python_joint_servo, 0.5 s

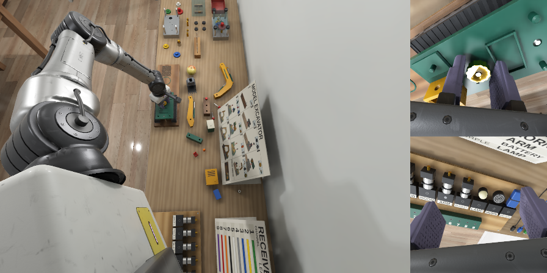R joints -57 2 0 142 0 -86 1, 60 -239 210, -2 -1 -100, 2 -100 1, 94. L joints 30 75 -93 79 84 -27 122, 251 603 101, 0 0 -100, -91 -41 0, 33. Torso joints 614. Base. Head 61 69. Camera 187 49 937, 18 31 -93, 87 -49 0
right.servo_j([-1.003, 0.034, -0.005, 2.481, 0.004, -1.493, 0.015])
right.gripper.move(0.094)
left.servo_j([0.525, 1.317, -1.621, 1.372, 1.470, -0.476, 2.121])
left.gripper.move(0.033)
torso.move(0.614)
base.move(0.000, 0.000, 0.000)
head.move(1.058, 1.201)

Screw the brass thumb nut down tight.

left.servo_j([0.519, 1.319, -1.614, 1.373, 1.467, -0.475, 2.214])
left.gripper.move(0.017)
head.move(1.055, 1.201)
